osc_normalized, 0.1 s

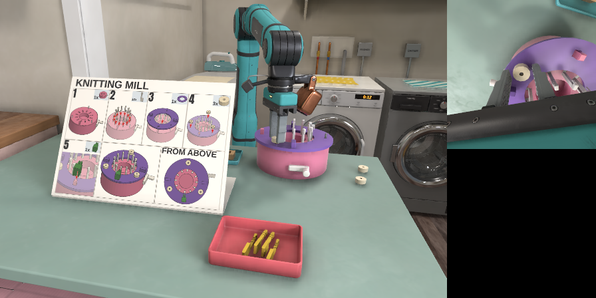R 630 173 116, 0 0 -100, -89 -46 0, 35. Camera 1497 212 399, -92 -20 -35, -21 98 1

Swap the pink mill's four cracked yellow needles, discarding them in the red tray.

[0.001, 0.001, 0.004, 0.000, 0.000, 0.000, 1.00]
